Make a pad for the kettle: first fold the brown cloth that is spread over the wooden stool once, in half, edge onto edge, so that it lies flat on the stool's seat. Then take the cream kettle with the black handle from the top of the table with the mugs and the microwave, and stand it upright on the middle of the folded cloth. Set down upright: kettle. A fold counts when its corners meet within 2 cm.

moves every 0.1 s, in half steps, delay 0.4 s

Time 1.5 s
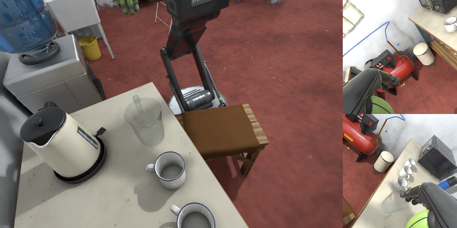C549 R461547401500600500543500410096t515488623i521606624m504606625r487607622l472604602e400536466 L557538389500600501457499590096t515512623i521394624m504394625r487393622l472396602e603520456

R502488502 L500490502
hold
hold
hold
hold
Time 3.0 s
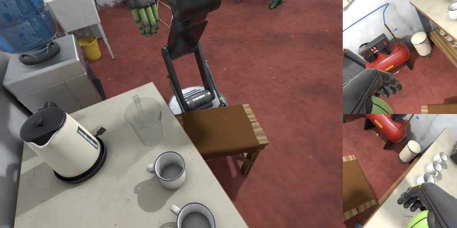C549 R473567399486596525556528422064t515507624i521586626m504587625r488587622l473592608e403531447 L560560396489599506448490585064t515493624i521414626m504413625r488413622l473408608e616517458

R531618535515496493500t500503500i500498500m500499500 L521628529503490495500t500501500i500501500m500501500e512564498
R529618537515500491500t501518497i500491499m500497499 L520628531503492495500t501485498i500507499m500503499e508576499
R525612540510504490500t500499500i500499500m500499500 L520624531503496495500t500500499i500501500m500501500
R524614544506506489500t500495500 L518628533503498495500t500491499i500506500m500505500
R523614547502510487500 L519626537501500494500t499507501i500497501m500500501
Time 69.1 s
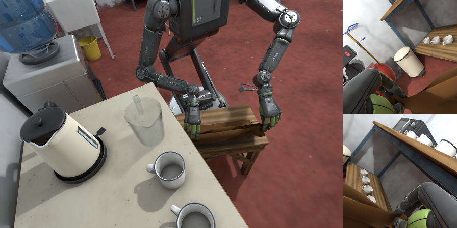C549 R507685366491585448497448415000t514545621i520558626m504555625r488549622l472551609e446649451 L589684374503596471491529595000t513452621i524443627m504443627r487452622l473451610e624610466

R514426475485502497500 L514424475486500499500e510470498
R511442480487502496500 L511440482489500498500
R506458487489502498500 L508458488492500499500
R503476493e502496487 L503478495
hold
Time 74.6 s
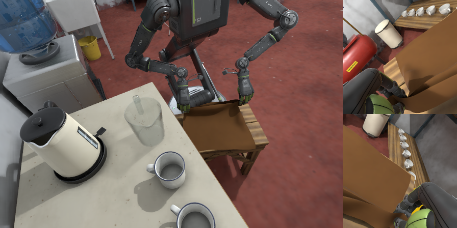C549 R499709429499600497499497400000t514545621i520559626m504555625r488549622l472551609e429643478 L580709438500600496489504599000t513452621i524443627m504443627r487452622l473451610e637620491

hold
hold
hold
hold
hold
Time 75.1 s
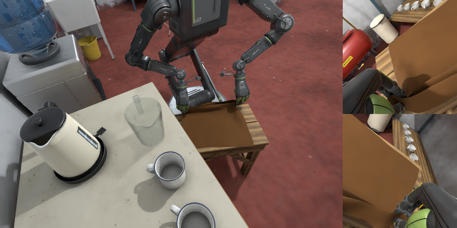C549 R498716436500600500500500400000t514545621i520559626m504555625r488549622l472551609e428642482 L579716444500600500489500599000t513452621i524443627m504443627r487452622l473451610e635625494

R501498496 L500498498
L499500496
hold
hold
hold
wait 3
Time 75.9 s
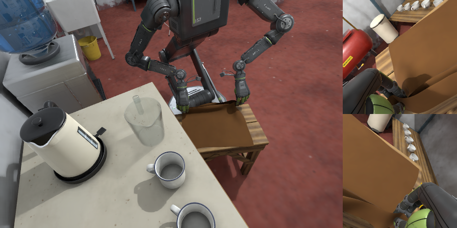C549 R498716436500600500499500400000t514545621i520559626m504555625r488549622l472551609e428642482 L579716444500600500489500599000t513452621i524443627m504443627r487452622l473451610e635625494

hold
L502498500
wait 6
R506504509500498500500 L503504518
R509506519500494500500e502500500 L504508536500496500500
R512508524500492500500 L506508544
R512508520500494500500 L505508540498496500500
L505506526
R503500504500498498500
hold
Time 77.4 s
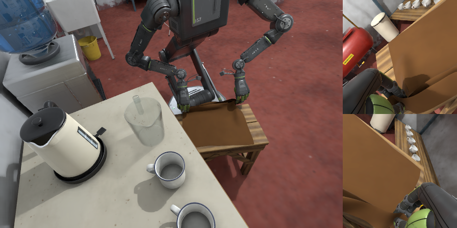C549 R499717438500600500502500400000t515545621i520559626m504555625r488549622l472551609e429643482 L579717449500600500488500599000t513452621i524443627m504443627r487452622l473451610e636626497

hold
hold
Rt504522488i500480491m500493496r500503500l499504501 Lt505480489i496520491m501510495r500496501l498497500
Rt502500499i501497497m500507499r499515501l498514502 Lt503502499i497502497m500496498r499485502l496486502
Rt500476503i500516499m500516500r499525501l499523501 Lt502528504i499483499m500481499r498472500l498475501
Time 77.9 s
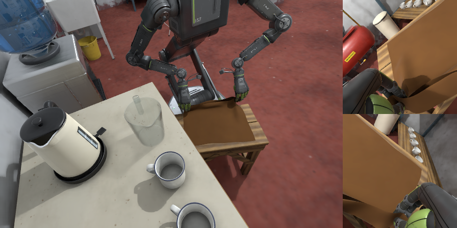C549 R500718441501600500505500400000t515545621i520559626m504555625r488549622l472551609e429643483 L580718453500600499486501599000t513452621i524443627m504443627r487452622l473451610e636627501

Rt500468504i499518499m501519500r500527500l501524500 Lt502535504i499483499m500483499r500472499l501473500
Rt500468503i499522500m500517501r501517499l501515499 Lt501534503i498477499m501483500r501482498
Rt500485501i500511500m500511500r501509499l502509498 Lt500516500i498488499m500490499r502492499l502491498
Rt500496500i500504500l501505498 Lt500504500i499495500m500495500l501495499
Rl501504499 Lm500498500l501497499
hold
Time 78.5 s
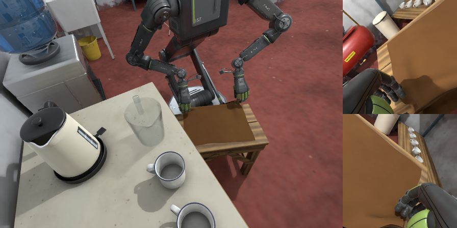C549 R500718441501600500505500400037t515522624i521574625m504573625r487576623l471576611e429643483 L580718453500600499486501599036t515478624i522428626m504427625r486424622l471424611e636627501

hold
hold
hold
hold
hold
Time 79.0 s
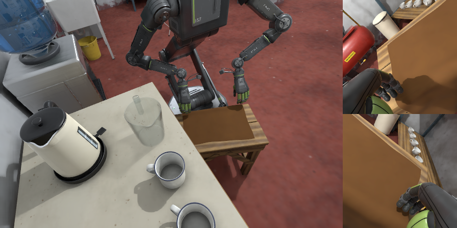C549 R500718441501600500505500400053t515513625i521581625m504581625r488581622l472583609e429643483 L580718453500600499486501599052t515487624i521420625m504420625r488420622l473417609e636627501

hold
hold
R500492498 L500492500
R500480498 L500480500e509488494
R497474492500502502500 L500474488
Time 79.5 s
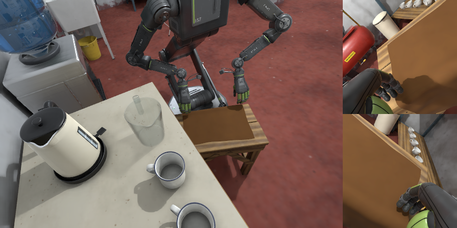C549 R500718441501600500505500400053t515513625i521581625m504581625r488581622l472583609e429643483 L580718453500600499486501599052t515487625i521420625m504420625r488420622l473417609e636627501

R494476481 L499476470502502500500
R493484471500502500500 L498484456502504500500
R492494465500502500500 L499492447500504500500
R491498463500504500500 L499498447500504500500
R491500463500504500500 L498498445500506500500e489490463
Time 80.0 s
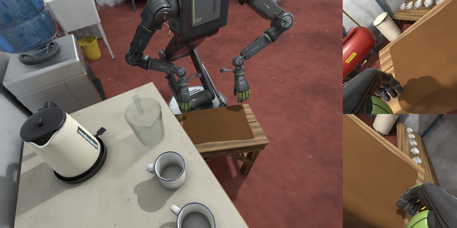C549 R500714440500600500504500400053t515513625i521581625m504581625r488581622l472583609e428642483 L580714452500600499486501599052t515487625i521420625m504420625r488420622l473417609e638625500

R492500465 L499498449e489488463
R492500469500502500500 L500500453500504500500
R493500475500504500500 L500500464
R494498481 L501498473500502500500
R496498489 L501498484
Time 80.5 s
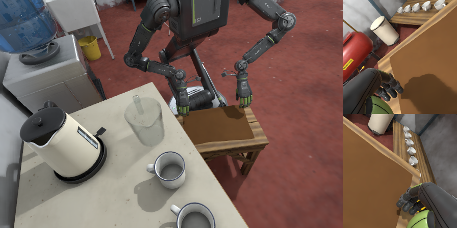C549 R497713430500600500501500400053t515513625i521581625m504581625r488581622l472583609e427642478 L580713437500600499491501600052t515487625i521420625m504420625r488420622l473417609e636623492

hold
hold
hold
hold
hold
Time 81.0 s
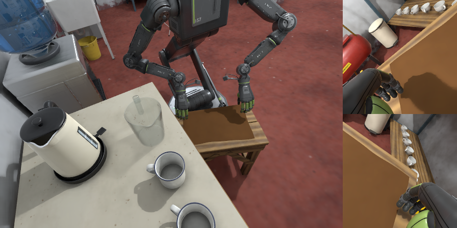C549 R496713424500600500500500400053t515513625i521581625m504581625r488581622l472583609e427642475 L580713430500600500493500600052t515487625i521420625m504420625r488420622l473417609e634621486

R501500504 L500500502
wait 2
R502502500 L500502500
R507520503500494500500 L503520506500502500500
R511538506500490500500e509508492 L508540509500504500500
R509546504 L507548507
R504542501500498500500 L502546502e482522501
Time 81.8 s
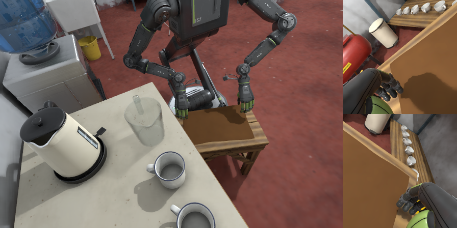C549 R496713425500600500500500400053t515513625i521581625m504581625r488581622l472583609e427642475 L580713430500600500493500600052t515487625i521420625m504420625r488420622l473417609e634621486

R502526502500498500500 L500528502e487512498
hold
R500500500 L500502502
hold
hold
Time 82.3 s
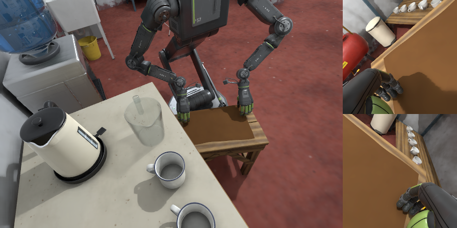C549 R498723426500600500504500400053t515513625i521581625m504581625r488581622l472583609e430644475 L581723431500600500495500600052t515487625i521420625m504420625r488420622l473417609e630626487

Rt500505500i500495500m500495500r500495500l500495500 Lt500495500i500505500m500505500r500505500l500505500
R500502500
Rt500505500i500495500r500495500l500495500 L502504502i500505500m500505500r500505500l500505500
R500504500t500505500i500495500m500496500r500494500l500495500 Lt500495500i500505500m500505500r500505500l500505500
Rt500505500i500495500m500496500r500494500l500495500 Li500505500m500505500r500505500l500505500
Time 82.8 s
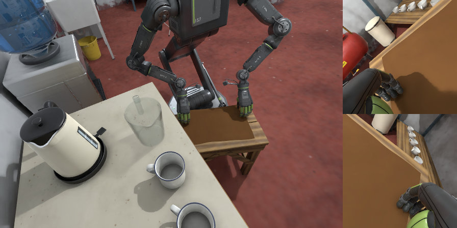C549 R498724426500600500505500400053t515513624i521581625m504581625r488581622l472583609e430644475 L581724431500600500495500600052t515487624i521420625m504420625r488420622l473417609e630627487

Ri500495500m500496500r500494499l500495500 Lt501500500i500505500m500505500r500505500l500505500
Rt500505500i500495500m500496501r500494500l500495500 Li500505500m500505500r500505500l500505500
Rt500506500i500495500m500496501r500494500l500495500 Li500506500m500505500r500505500l500505500
Ri500495500m500496500r500495500l500495500 Li500506500m500505500r500505500l500505500
Rt500507500i500495500m500495500r500494500l500495500 L500506502t500499500i500506500m500505500r500505500l500505500
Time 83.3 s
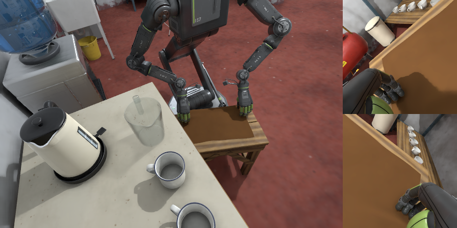C549 R498724426500600500505500400042t515516625i521573625m504574625r488572622l472575609e430644475 L580724431500600500495500600042t515485625i521427625m504427625r488428622l473425609e630627487

Rt500507499i500495500m500495500r500494500l500495500 Li500506500m500505500r500505500l500505500
Rt501508499i500495500m500495500r500495500l500495500 Li500506500m500505500r500505500l500505500
Rt501508499i500495500m500495500r500494500l500495500 Li500507500m500505500r500505500l500505500
Ri500495500m500495500r500494500l500495500 Li500507499m500505500r500505500l500505500
Rt500505500i500495500m500495500r500494500l500495500 L501504504i500508499m500505500r500505500l500505500
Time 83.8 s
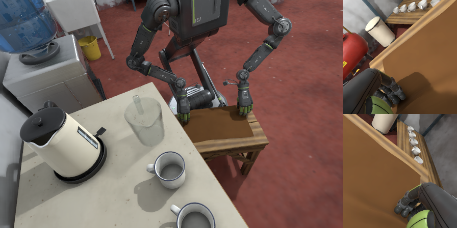C549 R498724426500600500505500400032t514520625i521566625m504568625r488564622l472567609e430644475 L581724431500600499495501600036t515486625i521434626m504435625r488435622l472433609e630627487

Rt500505500i500494500m500495500r500494500l500495500 Li500507499m500505500r500505500l500505500
Rt500505500i500494500m500495500r500494500l500495500 L502506502i500506500m500505500r500505500l500505500
Rt500506500i500494500m500495500r500494500l501495500 Li500505500m500505500r500505500l500505500
Rt500506500i500494499m500495500l501494500 Li500506499m500505500r500505500l500505500
Rt500507500i500494499m500495500l500494500 L501504504i500506499m500505500r500505500l501505500
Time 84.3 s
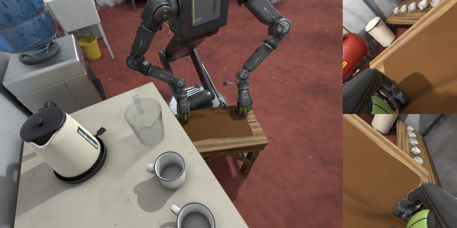C549 R498724426500600500505500400018t515527624i521559626m504561625r488555622l472560609e430644475 L580724431500600499495501600029t515486625i521442626m504442625r488442622l472440609e630627487

Rt500508500i500495499m500495500l500496500 Lt500492500i500502500m500501500r500504500l501504500
R498504498t500508499m500494500 Lt501478496i499507497m500503498
Rt500505499i500499500m500496500 L502506502t503463490i498515493m500507496
Rt502520493i499490496m500495497 Lt505456484i497519490m501510495
Rt504534485i498483492m501492495 L500502500t504465485i498517490m501509496
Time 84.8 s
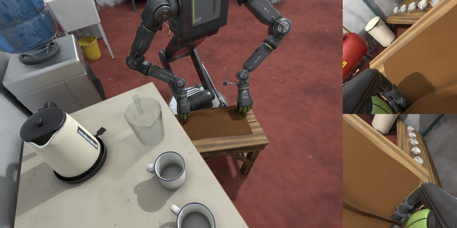C549 R498723426500600500505500400004t515533625i521550625m504553626r488547622l472551609e430644475 L581724431500600500495501600019t515485624i521451625m504451625r488451622l472449609e630627487

Rt506544477i497477488m501490493 Lt504465485m501509496
R500504500m501491495 L500504500t504464484i497518490m500510495
hold
hold
Lt504464483
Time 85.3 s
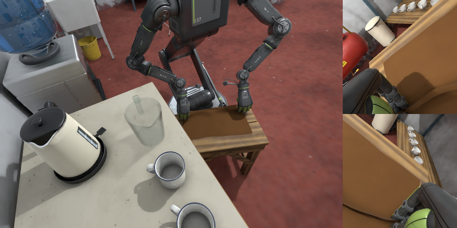C549 R498723426500600500505500400000t515536625i521549625m504548625r488547622l472549609e430644475 L581724431500600500495500600000t515469623i521456624m505454624r488453622l473451609e630627487

Lt504463483
hold
hold
R499476504 L501476506
R498448511 L500446510500500502500
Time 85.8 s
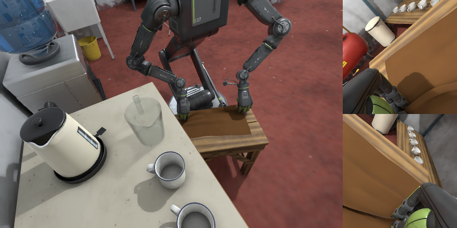C549 R498723426500600500505500400000t515538625i521550625m503547624r488547622l472549609e430644475 L580724431500600500495501600000t516469623i521455624m504455624r488453622l473451609e630627487

R498434513m502492496 L498432511e531462505
R498438511 L498436513e527464501
R499462506t505541478 L499460508
L500486502
hold
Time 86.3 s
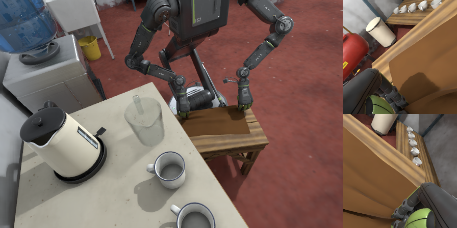C549 R498718427500600500505500400000t515538625i521550626m503546624r488547622l472549609e428643476 L580719432500600500495500600000t516468624i521454624m504454625r488453622l473451609e633624488

Rm502492495 L500500500
R500498500
Rm501491495
hold
hold
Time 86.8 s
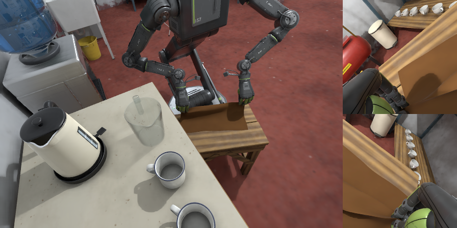C549 R497710429500600500505500400000t515539625i521551626m503546624r488547622l472549609e425640476 L580710434500600500495500600000t516468624i521454624m504454625r488453622l473451609e637619489

hold
hold
hold
hold
hold
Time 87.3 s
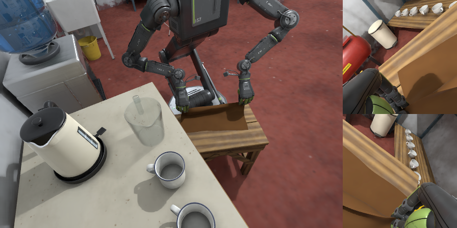C549 R497710429500600500505500400000t516539625i522551626m506547625r488547622l472549609e425640476 L580710434500600500495500600000t516468624i521454624m504454625r488453622l473451609e637619489

hold
R500496502 L500496502
R499480506497500496500 L499480508498500500500
R497462515492498491500 L497460519494498499500
R494442523485498486500e462464517 L497442531489498498500
R491428528483498483500e455452520 L495428540487498498500
R492422534480496481500e456446524 L493424542486496501500
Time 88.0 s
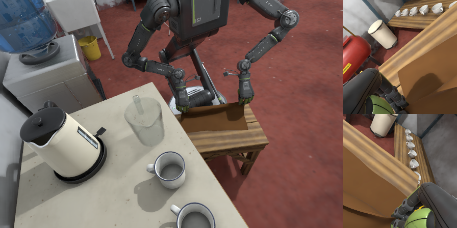C549 R497709429500600500505500400000t516539625i522551626m506547625r488547622l472549609e425640476 L580709435500600500495500600000t516468624i521454624m504454625r488453622l473451609e637619489

R492424536480496481500 L494426544486496501500
R491428542483494483500 L495428550486500502500e523482547
R490432548485492484500 L493432554485504507500e526476554
R491440550485492486500e467438506 L493440552485506509500e525478559
R490446546488492488500e471448483 L494448548487506508500e518480558
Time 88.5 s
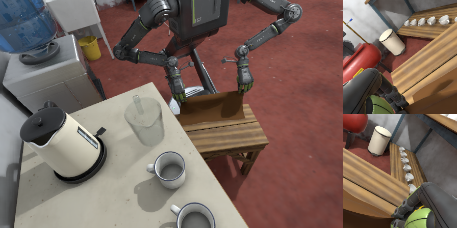C549 R496691436515598485507484401000t516539625i522551626m506547625r488547622l472549609e415630481 L579691444500599489492511599000t516468624i521454624m504454625r488453622l473451609e643615497

R492460536490494490500e478464469 L497460537491504506500
R496472525492496491500e488480470 L496472525495504505500
R498486513e495490483 L498486513496502503500
R500496502
hold
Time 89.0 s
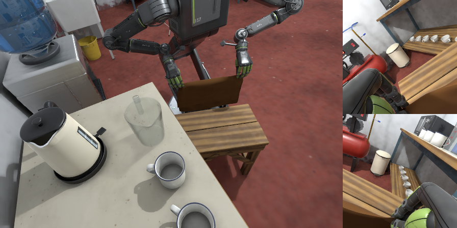C549 R494674449529592475511470405000t516539625i522551626m506547625r488547622l472549609e405613483 L577674457494597476494524597000t516468624i521454624m504454625r488453622l473451609e649610512

hold
hold
hold
hold
R500500498 L501500496
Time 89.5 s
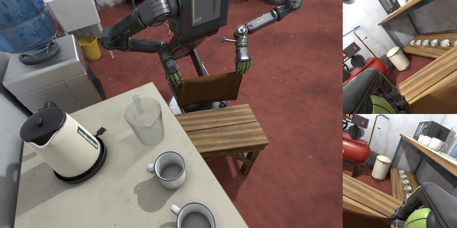C549 R493672451532591473511468406000t516539625i522551626m506547625r488547622l472549609e403611479 L576672460492596473495526596000t516468624i521454624m504454625r488453622l473451609e650608517

hold
L500498498
R502498498
hold
hold
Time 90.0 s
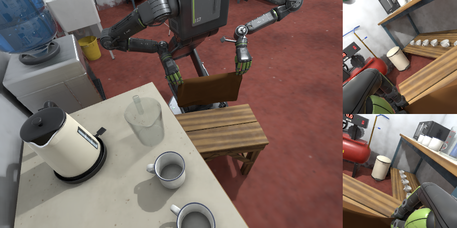C549 R493672451532591473511468406000t516539625i522551626m506547625r488547622l472549609e403610479 L576672459492596474495526596000t516468624i521454624m504454625r488453622l473451609e650608517

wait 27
R501522496504500501500 L502522498504500499500
R501546496509502504500 L501546496508498497500
R501562494511504506500 L501562492509498496500
R503568491511504506500 L500568490509498496500e483530471
R505568485514506508500 L501570484509498496500e479530465
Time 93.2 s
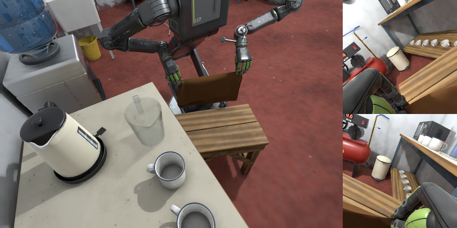C549 R493672451532591473511468406000t516539625i522551626m506547625r488547622l472549609e403611479 L576672459492596474495526596000t516468624i521454624m504454625r488453622l473451609e650608517

R506562475514506510500 L503564473509496496500e481526463
R508542456508508511500 L508544452508498497500e484514458
R511524437504508513500 L510524433504500497500e486504456
R514514430503508516500 L513512425499500496500e488498453
R514510428503508516500 L513510423e488496453
